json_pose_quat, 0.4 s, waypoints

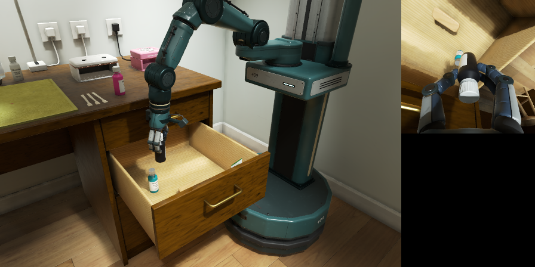R 581 -34 633, 5 -8 -100, 82 58 0, 27, tips 0 -21 122, 10 20 123, -10 20 123. Camera 909 632 1062, -52 -71 -47, -80 60 -1
{"arm": {"position": [0.581, -0.034, 0.633], "rotation": [0.042, 0.459, 0.887, -0.022], "gripper": 0.027, "thumb": [0.000, -0.021, 0.122], "index": [0.010, 0.020, 0.123], "middle": [-0.010, 0.020, 0.123]}}

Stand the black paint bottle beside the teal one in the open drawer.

{"arm": {"position": [0.586, -0.030, 0.532], "rotation": [0.044, 0.452, 0.891, -0.013], "gripper": 0.012, "thumb": [0.000, -0.012, 0.119], "index": [0.010, 0.013, 0.121], "middle": [-0.010, 0.013, 0.121]}}
